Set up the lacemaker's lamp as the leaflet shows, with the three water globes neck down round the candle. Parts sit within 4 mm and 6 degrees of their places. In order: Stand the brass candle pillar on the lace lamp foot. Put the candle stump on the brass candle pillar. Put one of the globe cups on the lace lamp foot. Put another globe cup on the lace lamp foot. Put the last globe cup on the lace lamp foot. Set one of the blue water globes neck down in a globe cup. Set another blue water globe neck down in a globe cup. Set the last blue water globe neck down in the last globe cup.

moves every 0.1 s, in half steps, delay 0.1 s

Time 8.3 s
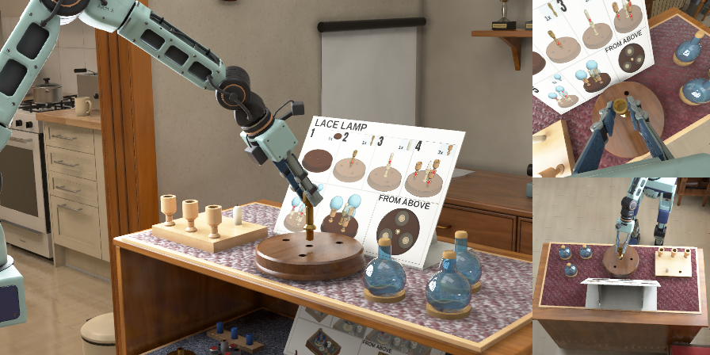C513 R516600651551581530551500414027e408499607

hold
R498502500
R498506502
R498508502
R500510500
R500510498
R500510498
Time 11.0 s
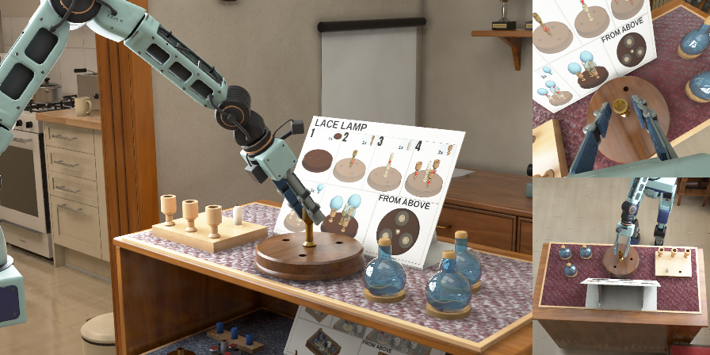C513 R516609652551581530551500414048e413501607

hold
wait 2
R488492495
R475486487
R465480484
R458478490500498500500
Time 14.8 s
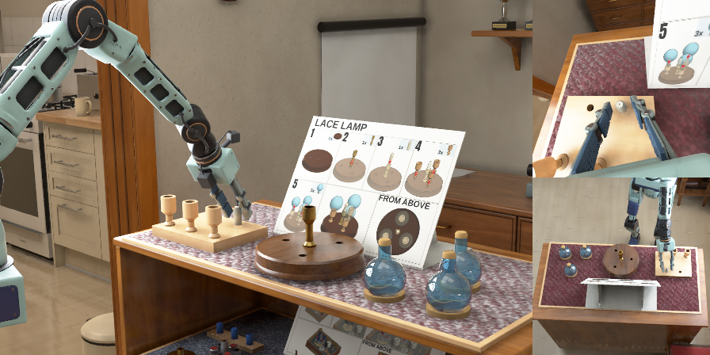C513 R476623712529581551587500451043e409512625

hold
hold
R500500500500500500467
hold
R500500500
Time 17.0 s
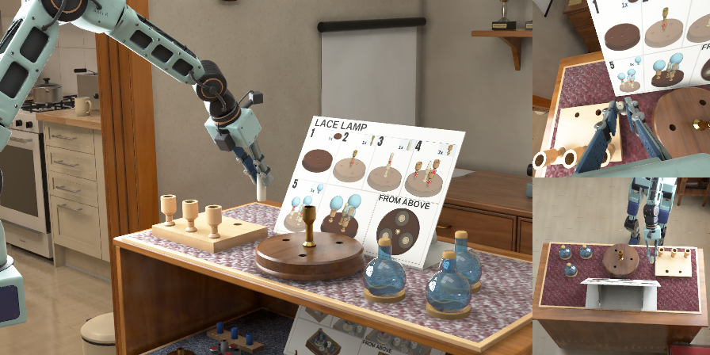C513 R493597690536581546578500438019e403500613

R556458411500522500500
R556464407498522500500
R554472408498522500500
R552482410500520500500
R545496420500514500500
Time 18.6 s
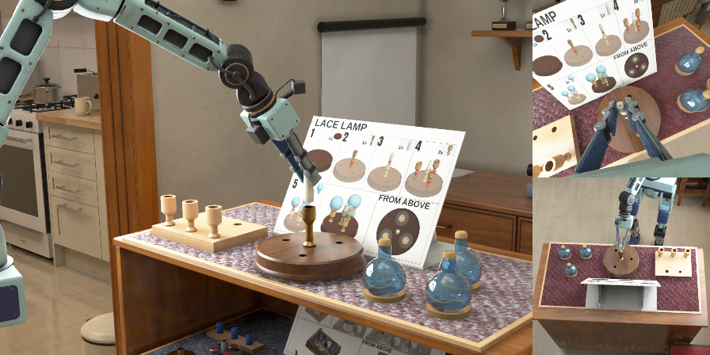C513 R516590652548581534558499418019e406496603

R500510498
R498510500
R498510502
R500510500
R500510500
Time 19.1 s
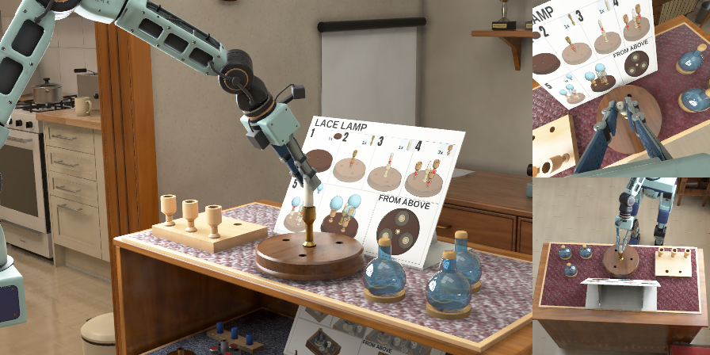C513 R516593652548581534558499418019e407497604

R500510500
R500510500
R500510500
R500510500
R500510500
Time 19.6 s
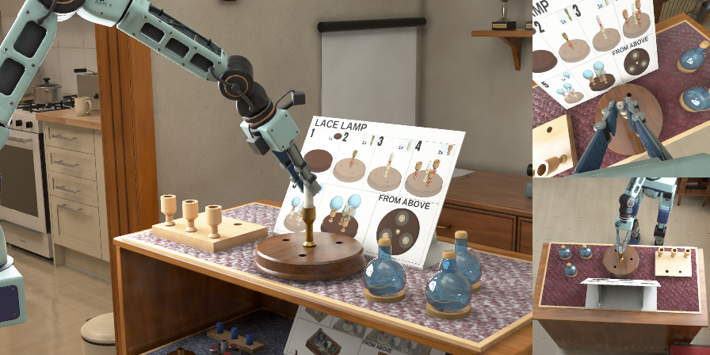C513 R516595652548581534558499418019e408497604

R500510500
R500510500
R500510500
R500510500
R500510500
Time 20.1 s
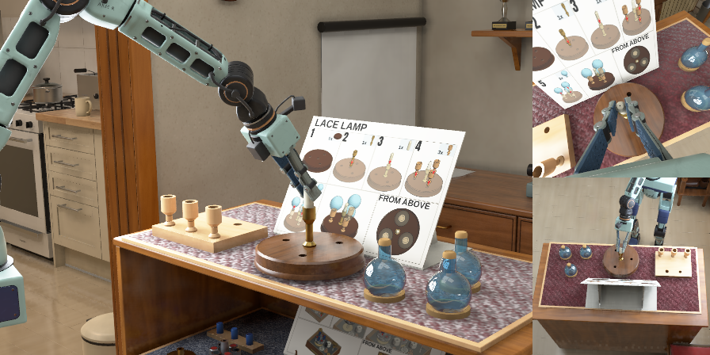C513 R516598652548581534558499418019e409498604

hold
hold
R500504500
R500500500500500502523
R500498500
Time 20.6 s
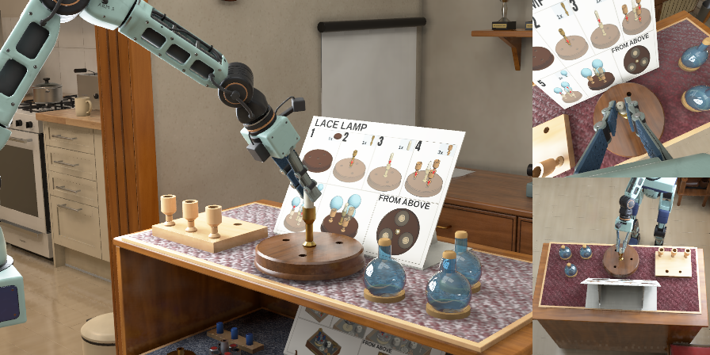C513 R516598652548581534558500418019e409498604

hold
hold
hold
hold
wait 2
R486498491
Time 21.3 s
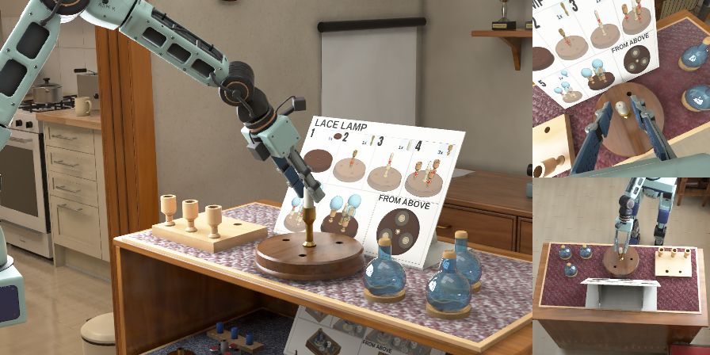C513 R516598652548581534558500418042e409498604

R471498481500498500504
R453494478
R441494483500494500506
R422494503500484500500
R409494520500474500505
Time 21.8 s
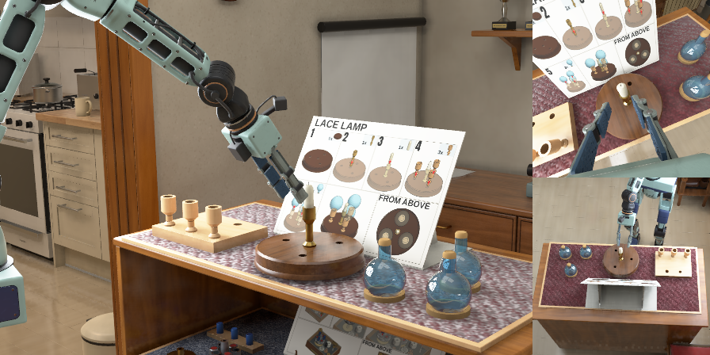C513 R506597648547581535560500420048e403493598

R400494538500468500500
R402498550500466500506
R405506560498466502500
R409512562498466502506
R413520566500466502500
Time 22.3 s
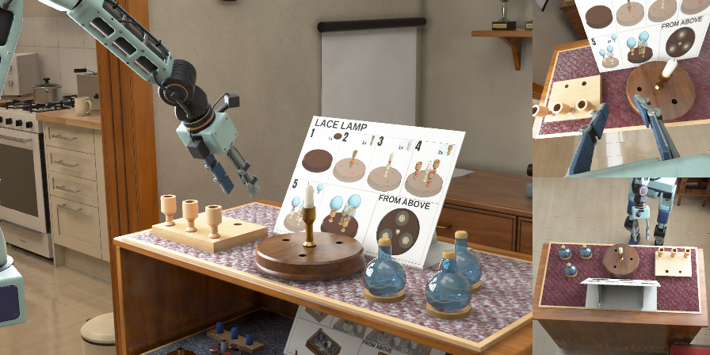C513 R481596658536581547580499439059e394487590

R419526570502468502500
R441532565500480502500e519508513
R459534560500490500500e523512521
R480530545
R493522528
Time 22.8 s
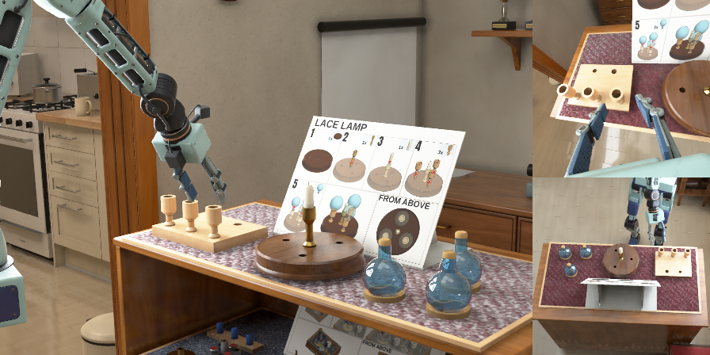C513 R461605677525581553591499459064e396489593

R499512514
R500504504
hold
hold
R504510506500500500503
R507520514500500500491
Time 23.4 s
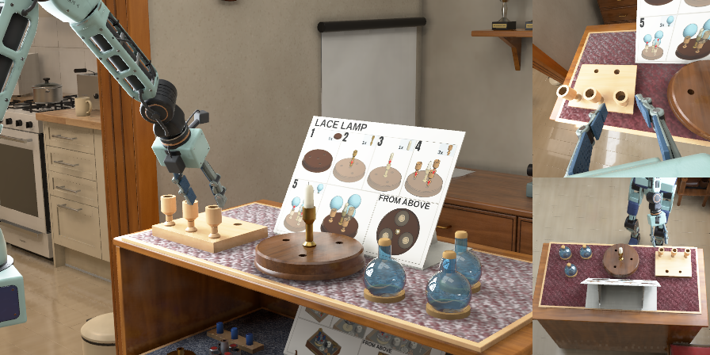C513 R461607679525581553591500459064e399490596

R511530520
R511534524500500500487
R511532522
R509526520
R509518514
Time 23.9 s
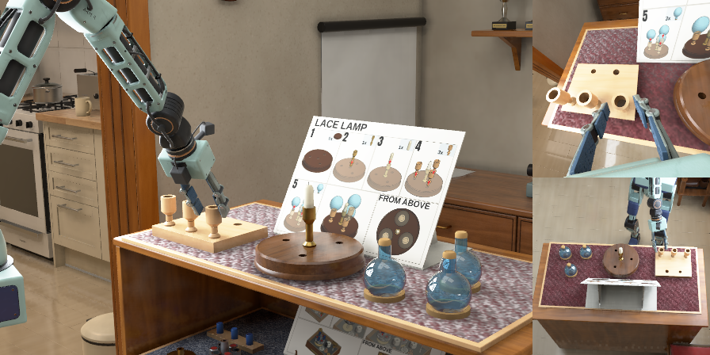C513 R463615684524581553591500459054e406495600

R504514510
R502508506
hold
hold
R500500500500500500470
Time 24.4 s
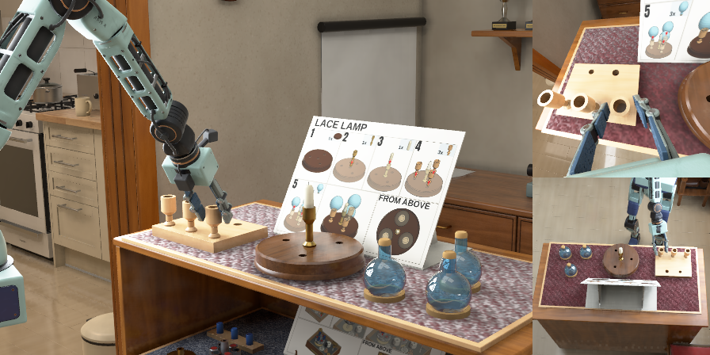C513 R465618687525581553591500459054e410497602

R500500500
hold
hold
hold
hold
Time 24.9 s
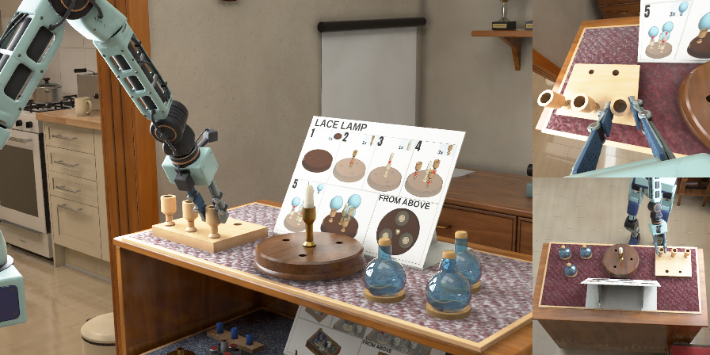C513 R465618687525581553591500459034e410497602

hold
hold
R500484500
R500470500
R502462496
R506462492
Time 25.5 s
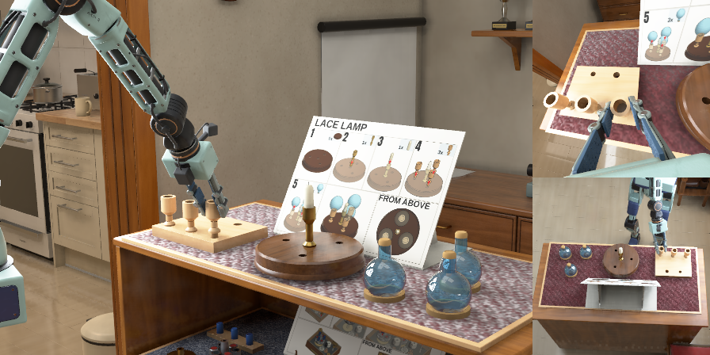C513 R465614687524581553591500459034e406496602

R519468477500504500500
R532474463500508500500
R546476446500514502500
R555474434500522502500
R561476423500528500500
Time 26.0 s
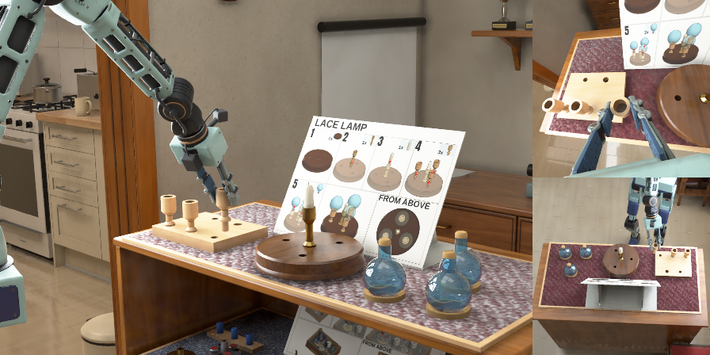C513 R473606677528581551587500451034e401492599

R565478421500530498500
R567480421500530500500
R567482423500530500500
R567484425498530500500
R567486423498530500500
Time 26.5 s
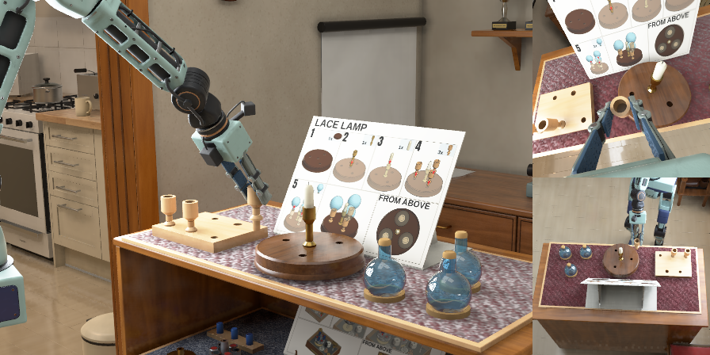C513 R491600656541581542571501429034e399490595

R567494425500528500500
R567500427500528498500
R561512439498522498500
R548522460498514498500
R533528477
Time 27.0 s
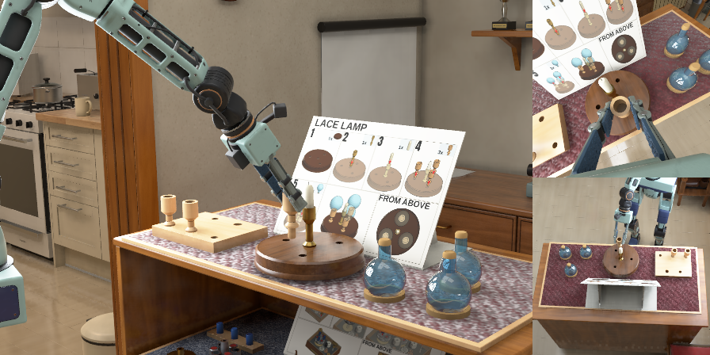C513 R507599639549581532554500416034e403492597

R518524491
R506514498
hold
R500500500
hold
hold
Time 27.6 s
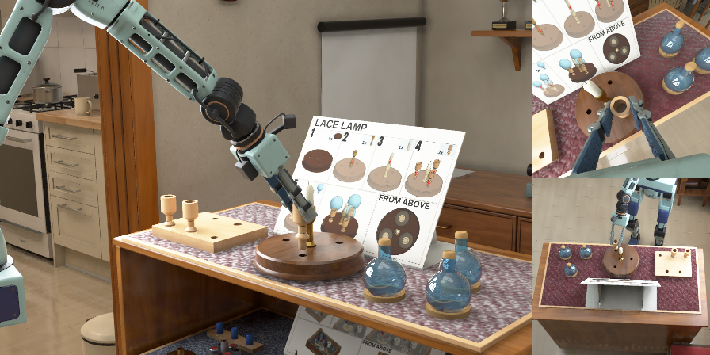C513 R512604636551581530551499414034e408495597

R500504500
R500506500
R500508500
R498510502
R498512500
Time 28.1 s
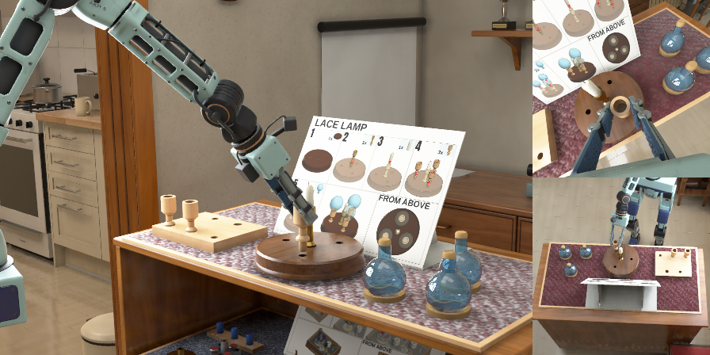C513 R512606636551581530551499414034e408495597

R500512500
R502510500
R500510500
R500510500
R500510500
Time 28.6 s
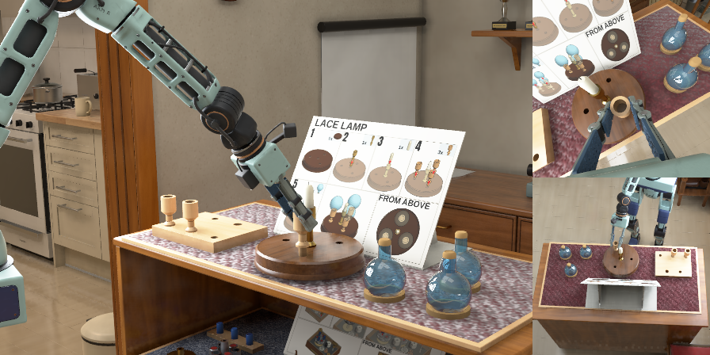C513 R512609636551581530551499414034e410496597

R500510500
R500510500
R500510500
R500512500
R500512500
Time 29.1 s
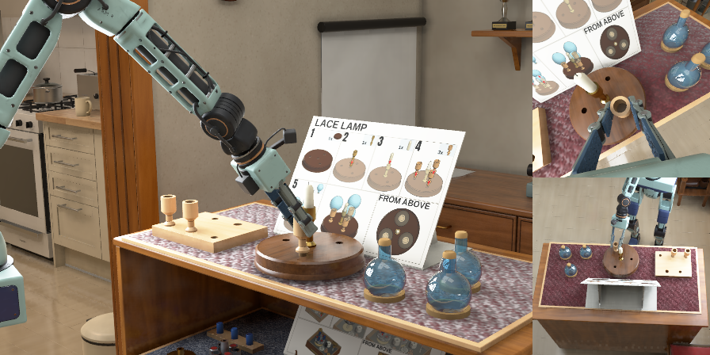C513 R512611636551581530551499414034e412497596

R500510500
R500510500
R500510500
hold
hold
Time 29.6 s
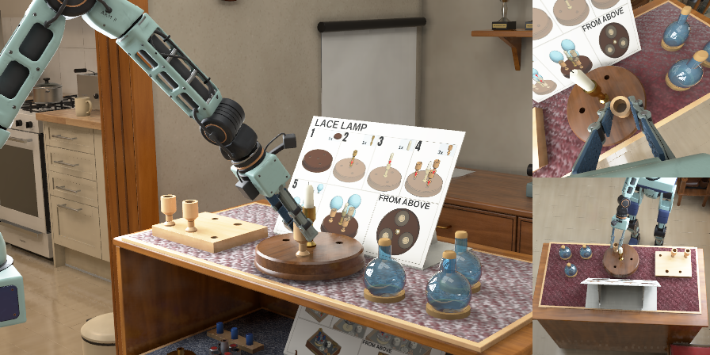C513 R512614636551581530551499414034e414497595

R500502500500500502500
R500498500500500502518
hold
hold
hold
